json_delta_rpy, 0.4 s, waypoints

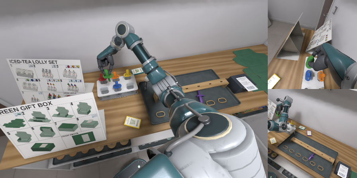R 556 -174 1131, -32 22 -92, 60 80 -2, 4, tips 16 33 124, 16 60 125, 7 45 63, -10 43 56, -22 42 51. Base. Head -34 54. Camera 114 -46 1590, 48 -33 -82, -57 -82 0

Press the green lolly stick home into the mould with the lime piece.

{"arm": {"position": {"x": 23.4, "y": 36.1, "z": -43.9}, "rotation": {"roll": 2.7, "pitch": 0.3, "yaw": 10.7}, "grip": 0.00, "thumb": {"thumb_x": 2.7, "thumb_y": 18.0, "thumb_z": -6.0}, "index": {"index_x": 2.8, "index_y": -17.3, "index_z": -6.2}, "middle": {"middle_x": 0.0, "middle_y": 0.0, "middle_z": -0.1}, "ring": {"ring_x": -0.3, "ring_y": -0.2, "ring_z": -0.1}, "little": {"little_x": 0.6, "little_y": -0.4, "little_z": 0.3}}, "base": {"forward": -0.2, "left": 0.0, "turn_left": 0.0}}
